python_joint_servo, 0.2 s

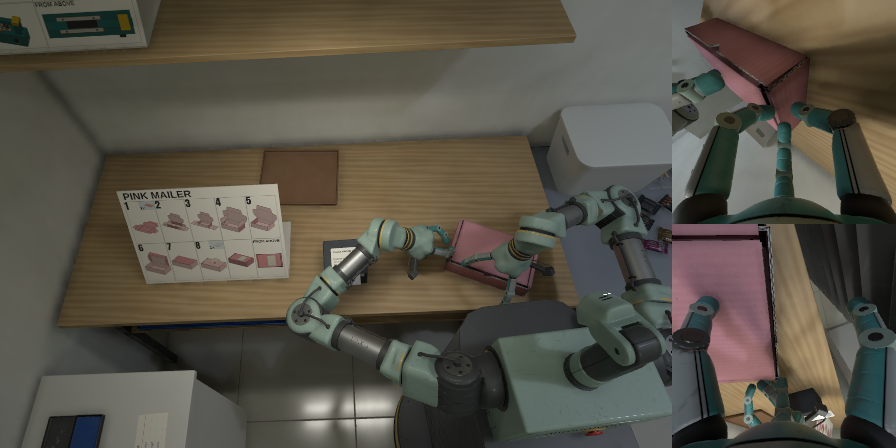R joints 86 13 -70 127 -129 125 130, 320 13 90, 0 14 -99, -51 86 12, 142, tips 0 -83 146, 71 41 147, -72 38 147. L joints 60 57 -57 119 -93 69 127, 431 115 67, 6 -78 -62, -5 61 -79, 20, tips 0 18 146, 13 -14 147, -16 -9 146. Torso joints 246. Base. Camera -106 439 1192, 50 -2 -86, -11 -99 -4
right.servo_j([1.502, 0.227, -1.224, 2.222, -2.249, 2.182, 2.267])
right.gripper.move(0.142)
right.move_thumb(0.000, -0.083, 0.146)
right.move_index(0.071, 0.041, 0.147)
right.move_middle(-0.072, 0.038, 0.147)
left.servo_j([1.039, 0.989, -0.991, 2.070, -1.624, 1.208, 2.217])
left.gripper.move(0.020)
left.move_thumb(0.000, 0.018, 0.146)
left.move_index(0.013, -0.014, 0.147)
left.move_middle(-0.016, -0.009, 0.146)
torso.move(0.246)
base.move(0.000, 0.000, 0.000)

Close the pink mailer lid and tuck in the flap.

right.servo_j([1.469, 0.246, -1.198, 2.225, -2.237, 2.160, 2.260])
right.move_thumb(0.000, -0.079, 0.147)
right.move_middle(-0.071, 0.040, 0.147)
left.servo_j([1.037, 0.984, -1.013, 2.067, -1.666, 1.209, 2.229])
left.gripper.move(0.022)
left.move_thumb(0.000, 0.017, 0.146)
left.move_index(0.003, 0.025, 0.128)
left.move_middle(-0.016, -0.008, 0.146)
